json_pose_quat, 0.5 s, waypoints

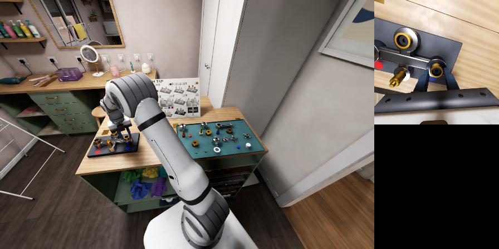R 632 158 86, -1 -1 -100, -3 -100 1, 34. Base. Head -31 43. Camera -5 107 657, 63 -38 -68, -51 -86 0
{"arm": {"position": [0.632, 0.158, 0.086], "rotation": [0.003, 1.000, -0.014, -0.005], "gripper": 0.034}, "base": [0.000, 0.000, 0.000], "head": [-0.539, 0.745]}

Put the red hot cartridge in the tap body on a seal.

{"arm": {"position": [0.569, -0.010, 0.103], "gripper": 0.036}, "head": [-0.537, 0.745]}
